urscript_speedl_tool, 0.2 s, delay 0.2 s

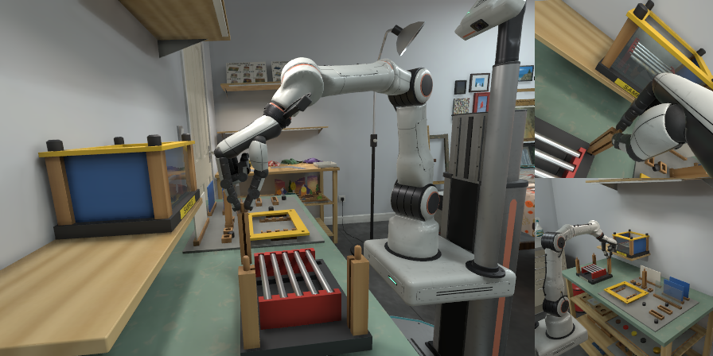R -65 154 567, -5 100 -1, -100 -5 -6, 0, tips 21 52 176, 23 77 179, 9 64 89, -15 61 80, -31 59 72. Base. Camera 342, -1 18 98, 100 5 0

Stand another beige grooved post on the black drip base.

speedl(in_tool([-0.007, -0.002, 0.008, 0.00, 0.00, 0.00]), a=5)
rq_move(255)
set_thumb([0.000, 0.000, 0.000])
set_index([0.000, 0.000, 0.000])
set_middle([0.000, 0.000, 0.000])
set_ring([0.000, 0.000, 0.000])
set_little([0.000, 0.000, 0.000])
set_base([0.000, 0.000, 0.00])
